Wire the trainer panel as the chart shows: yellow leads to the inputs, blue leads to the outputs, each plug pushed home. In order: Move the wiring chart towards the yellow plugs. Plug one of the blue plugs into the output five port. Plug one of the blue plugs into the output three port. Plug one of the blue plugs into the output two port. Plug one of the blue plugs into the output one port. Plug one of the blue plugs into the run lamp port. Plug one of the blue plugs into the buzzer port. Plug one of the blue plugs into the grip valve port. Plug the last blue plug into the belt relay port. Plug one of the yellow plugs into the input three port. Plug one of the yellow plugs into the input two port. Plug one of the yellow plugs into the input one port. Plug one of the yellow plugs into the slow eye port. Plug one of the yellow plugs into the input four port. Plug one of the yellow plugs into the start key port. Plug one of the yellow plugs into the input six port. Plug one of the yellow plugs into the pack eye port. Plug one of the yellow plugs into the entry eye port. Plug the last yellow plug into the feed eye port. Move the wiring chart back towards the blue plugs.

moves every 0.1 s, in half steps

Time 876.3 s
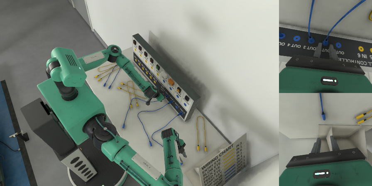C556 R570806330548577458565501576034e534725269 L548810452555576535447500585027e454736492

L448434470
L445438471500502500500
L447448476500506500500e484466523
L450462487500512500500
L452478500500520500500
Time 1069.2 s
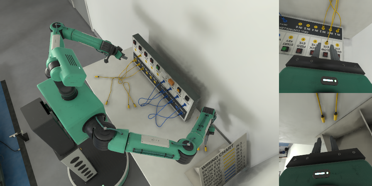C556 R604808356491577437599500487030e555736320 L474766515554576535446500584032e357717527

L503508479488502500500
L503512471482500499500
L505514464478500499500
L507516456473502498500
L509516445466502499500
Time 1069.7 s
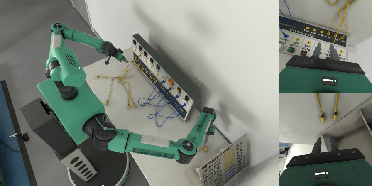C556 R604808356491577437599500487030e555736320 L476770507555581521447515583032e358718528

Re500504507 L509516436462500499500e515502502
L510512430457498498500
L512508424453498498500
L512502419448496498500e519510504
L514494416443494499500
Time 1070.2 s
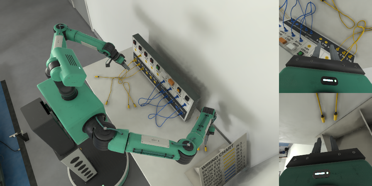C556 R604808356491577437599500487030e555736320 L479773490556582492446544572032e362720528

Re500504507 L516486412440492500500e521510503
L518480413436490500500
L520470417432486502500e521510503
L524460422428482505500
L531450430425478505500e524516502
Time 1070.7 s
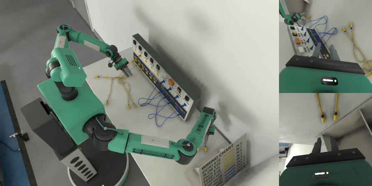C556 R604808356491577437599500487030e555737320 L485767466559564451439575524032e367723529

L534446441424474507500
L538442455422472511500e525520501
L541442468420470514500e525522501
L547444483419466516500e523524500
L550452497420462519500
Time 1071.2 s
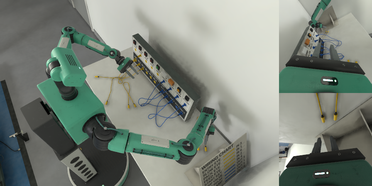C556 R604808356491577437599500487030e555736320 L496752455570528435434560454032e373727529

L553462512422460524500e524530498
L552474526421460528500
L552490534422458531500
L549508542423458537500
L546524545426458540500e525528496
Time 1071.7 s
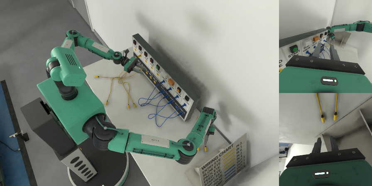C556 R604808356491577437599500487030e555736320 L511748462588509453454492412032e379733528

L539542545428456544500
L530564540427456550500e525536493
L519576534432458551500
L508586523438462552500e521530491
L496592511441466554500e521528491
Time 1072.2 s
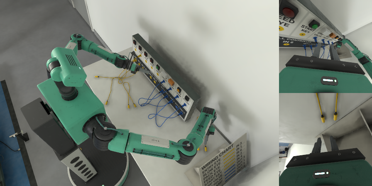C556 R604808356491577437599500487030e555736320 L518765472593528478505429430032e384741527

L482596499444468558500e520526493
L473596487445470559500e520524493
L465588477451474557500e520522493
L456582468454478556500e518522492
L448576458456482556500
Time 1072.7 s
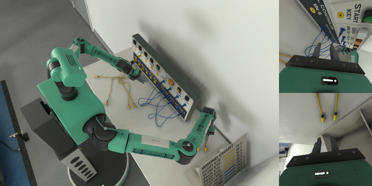C556 R604808356491577437599500487030e555737320 L511790468574563477559423476032e388748525

L445564452459486555500e517518491
L442554448462488554500
L441544445464490551500e515522490
L440534447469494547500
L442524448472496544500
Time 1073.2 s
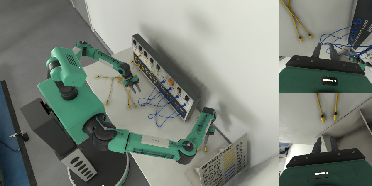C556 R605808356491577437599500487030e555736320 L497804455543580458589455506032e392753523

L447514451474498541500e512518491
L450508455477500535500
L454504460479500532500
L460500465482500527500
L468496472484502523500
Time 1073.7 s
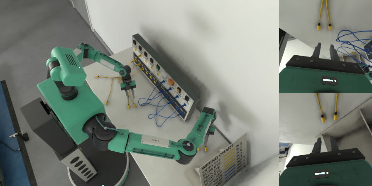C556 R604808356491577437599500487030e555736320 L484806444518580442598488513032e394757521

L474494478487502518500
L479496484490500513500
L484498488495500509500
L490498494497502505500
hold
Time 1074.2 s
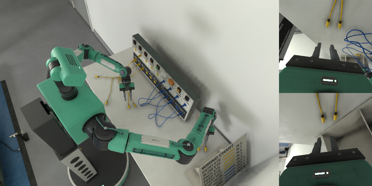C556 R604808356491577437599500487030e555736320 L480806440508577436599500513032e394758520

hold
hold
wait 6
L497504501
L497512501
L496526500
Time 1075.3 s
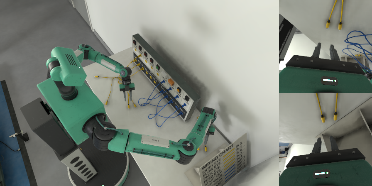C556 R604808356491577437599500487030e555736320 L480808440508577436599500512032e394758520

L496538500500500500503
L497546501
L497550501500502500497
L496550500
L496550500
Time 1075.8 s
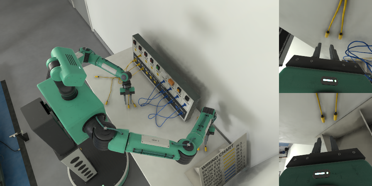C556 R605808356491577437599500487030e555736320 L479821440507577436599500511030e394764517

L496548502
L496544502
L499530502
L498518499
hold
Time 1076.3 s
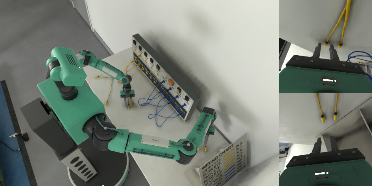C556 R605808356491577437599500487030e555736320 L479829440507577436599501511030e393769515

hold
L497498501
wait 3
L498500499
L498502499
L498502499
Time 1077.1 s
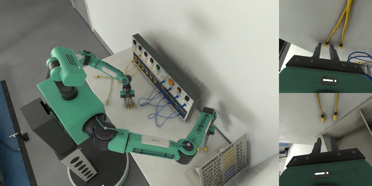C556 R604808356491577437599500487030e555736320 L479830440507577436599500511030e393769515

L498502499
L498502499
L497502501
L497502501
L497502501
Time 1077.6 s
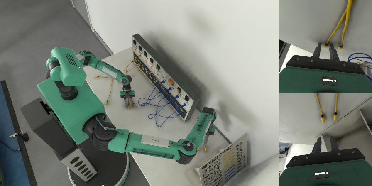C556 R604808356491577437599500487030e555736320 L479831440507577436599500511030e393769515

L498502499
L498504499
L498498499
hold
hold
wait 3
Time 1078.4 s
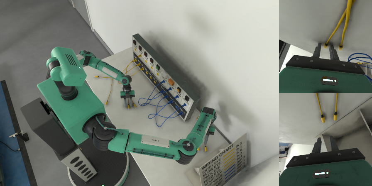C556 R604808356491577437599500487030e555736320 L479831440507577436599500511030e393769515

L497498501500502500494
hold
hold
hold
L497498498501500498477
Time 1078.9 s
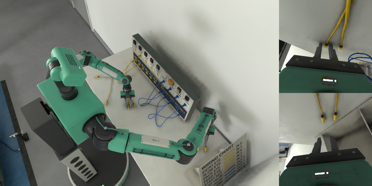C556 R605808356491577437599500487030e555736320 L479831440506577436599501510024e394769515

hold
hold
hold
hold
hold
L497492501
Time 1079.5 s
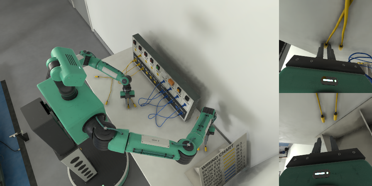C556 R605808356491577437599500487030e555736320 L479831440507577436599500510013e393769515

L499484502
L499468502
L499456502498498499500
L500448504498494499500
L501448510499490502500
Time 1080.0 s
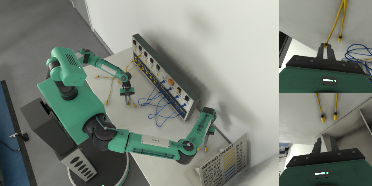C556 R605808356491577437599500487030e555736320 L480821441509576436599500513013e392766517

L504456516500484500500
L506470522500478500500
L507484527500472500500
L510492531500470500500
L509496533498468499500e473490507
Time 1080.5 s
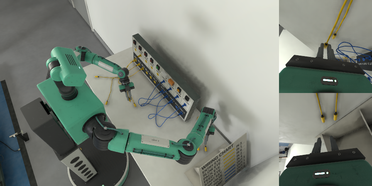C556 R604808356491577437599500487030e555736320 L482815447523577440593500536013e386763519

L509496533498468499500
L510494536501468498500
L509494533501468498500
L508496535500468500500
L508498535500468500500
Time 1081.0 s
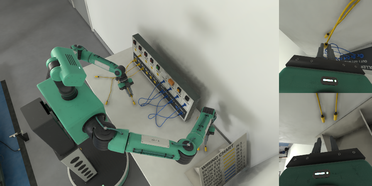C556 R604808356491577437599500487030e555736320 L485814457540576449579500561013e379761521

L508498535500468500500
L509496533500468500500
L508496535500468500500
L510496536501468498500
L510496536501468498500
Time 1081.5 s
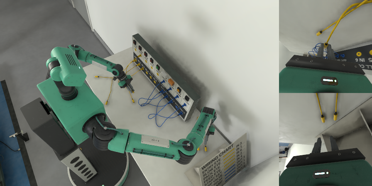C556 R604808356491577437599500487030e555736320 L488814466553576463558500582013e373760521

L508496535500468500500
L507496536500466500500
L507496536500466500500
L507496536500468500500
L506496534500468500500
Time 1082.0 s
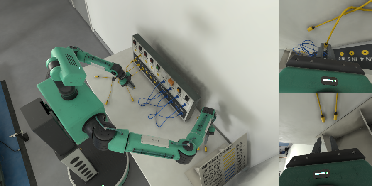C556 R604808356491577437599500487030e555736320 L490813476561576480531500595013e370762520

L505496535501468498500
L505496535501468498500e500510496
L505496535500468500500
L505496535500468500500
L504498537500468500500
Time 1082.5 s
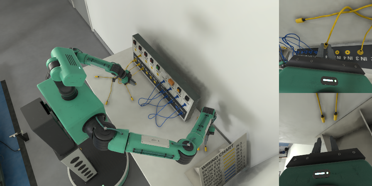C556 R604808356491577437599500487030e555736320 L492813485565576499502500600013e369766518

L504496537500468500500
L505496535500468500500
L505496535503468499500
L503496534503468499500
L504494537500468500500
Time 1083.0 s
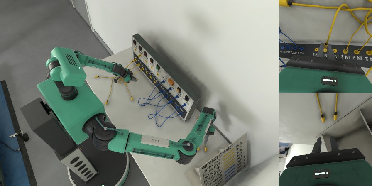C556 R604808356491577437599500487030e555736320 L494812495562576518472500596013e371770516

L504496537500468500500
L505498535500468500500
L510504536500472500500
L520510537500478500500e532510493
L531516539500484500500
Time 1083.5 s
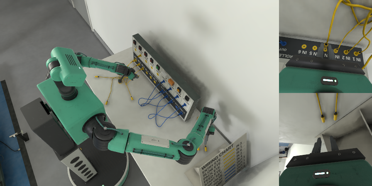C556 R604808356491577437599500487030e555736320 L498814505556576532450500586013e377774514

L539518536501488498500
L540518530
L534514524
L525508517500500500500
L515502511
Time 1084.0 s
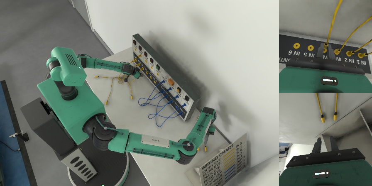C556 R604808356491577437599500487030e555736320 L507818512555576535446500584013e385776512

hold
L500498500
hold
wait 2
L499498502
L502498504
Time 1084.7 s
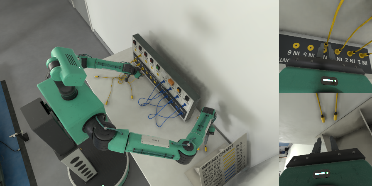C556 R604808356491577437599500487030e555736320 L508818512555576535446500584013e386776511

L506498506
L507496508
L507496508
L506496506
L507498504
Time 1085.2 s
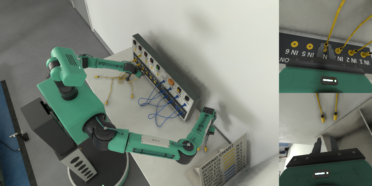C556 R604808356491577437599500487030e555736320 L510818514555576535446500584013e388776511

L509498505
L507498504
L505498503
L502498504
L501498503e508492502
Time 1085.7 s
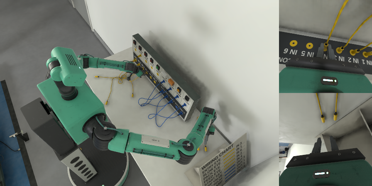C556 R604808356491577437599500487030e555736320 L512818515555576535446500584013e390776511

L501498503
L501498503
L501500503
L502498501
L502498501
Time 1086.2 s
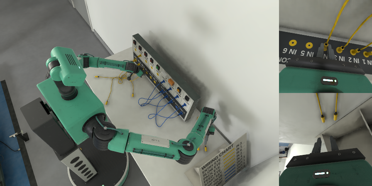C556 R604808356491577437599500487030e555736320 L513818516555576535446500584013e391775512

L503498502
L505498503
L505498503
L505498503
L505498503
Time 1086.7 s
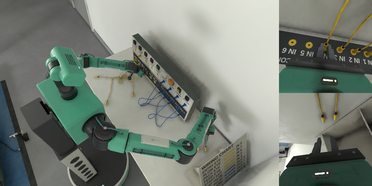C556 R604808356491577437599500487030e555736321 L513818516554577535446500584013e391775511

L506498506
L508498507
L508498507
L510498506
L510498506
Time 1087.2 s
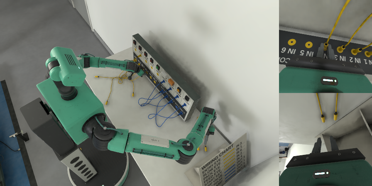C556 R604808356491577437599500487030e555736321 L514818517554577535446500584013e392775511

L509498505
L509498505
L510498506
L512498507
L514498508
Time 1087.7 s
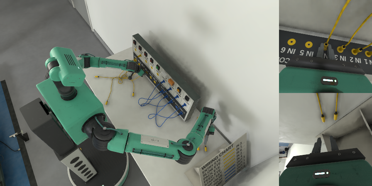C556 R604808356491577437599500487030e555736321 L515818517554577534446500584013e393775511

L500500500501500498500
hold
hold
hold
hold
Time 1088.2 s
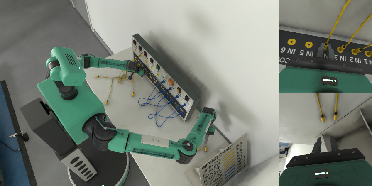C556 R604808356491577437599500487030e555736320 L515818517554577535446500584013e393775511

hold
L498498499501502498500
L497498498
hold
hold
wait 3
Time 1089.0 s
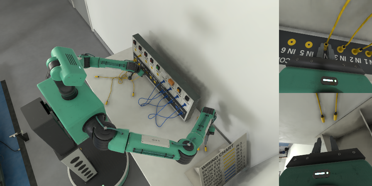C556 R605808356491577437599500487030e555736320 L515818517555576535446500584013e392775511

L497498498500500500514
hold
L497498498
hold
hold
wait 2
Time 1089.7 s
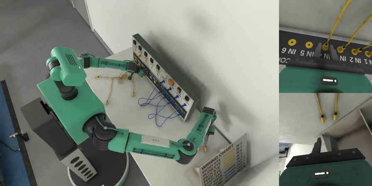C556 R604808356491577437599500487030e555736320 L514818517555576535446500584027e392775511

L494492499
L488482497
L475468490
L465456480
L454448471
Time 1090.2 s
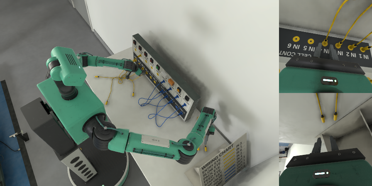C556 R604808356491577437599500487030e555736320 L509810514555576535446500584027e388773513

L447446465
L444452461500504500500
L449462461499508502500e467482513
L461474459499514502500
L476482458500520500504
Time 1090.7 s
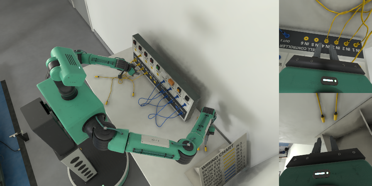C556 R604808356491577437599500487030e555736320 L497800503557576531453500588027e379769516

L486490457498526499500
L493492457498530499500
L494494458500532500500
L496494459500532500500
L496496459500532500500
